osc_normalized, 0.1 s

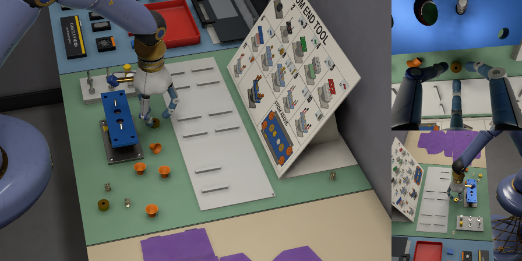R 489 80 37, -1 0 -100, 62 79 -1, 37, tips 0 -26 147, 23 13 146, -23 13 147. Base. Camera 231 -1067 1092, 22 69 -69, 95 -30 0

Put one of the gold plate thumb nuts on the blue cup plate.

[0.003, -0.003, -0.033, 0.006, -0.012, -0.011, 0.48, 0.000, 0.000, 0.000, 0.000, 0.000, 0.000, 0.000, 0.000, 0.000, 0.000, 0.000, 0.000]
